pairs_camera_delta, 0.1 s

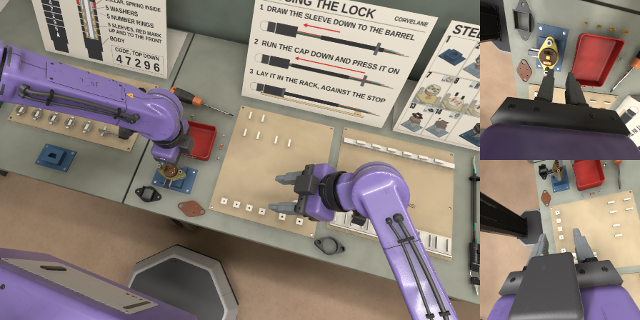R 84 70 627, -62 12 78, 27 -90 35, 51. L -147 -8 742, 1 36 93, 28 -90 34, 25. Base. Camera 787, 0 -36 -93

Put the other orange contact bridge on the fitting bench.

R: position x=+0 y=+0 z=+0 rotation rx=+0.0 ry=+0.1 rz=+0.0 | L: position x=-22 y=+24 z=+2 rotation rx=-0.5 ry=-0.4 rz=+0.2 | base forward=+0 left=+0 turn_left=+0.0
